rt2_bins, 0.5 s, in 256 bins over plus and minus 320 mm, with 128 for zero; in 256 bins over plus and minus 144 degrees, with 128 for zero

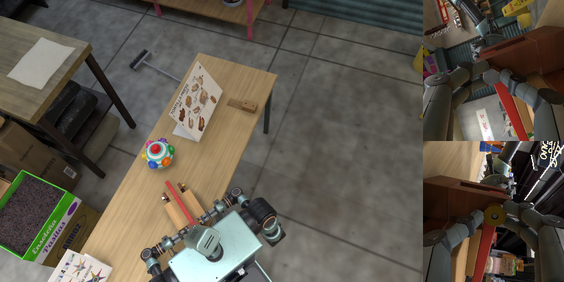R 319 -52 102, 5 100 0, -26 1 97, 24, tips 0 -21 146, 12 20 147, -12 20 147. L 323 49 102, -5 -100 0, 40 -1 -91, 14, tips 0 16 145, 12 -14 146, -12 -16 146. Base. Camera -167 4 1845, 43 -19 -88, -59 -80 -11

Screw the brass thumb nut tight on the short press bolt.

0 127 128 128 132 183 131 247 128 134 125 128 123 126 128 123 126 128 128 128 128 128 128 254 128 128 128 128 128 128 128 128 128 128 128 128
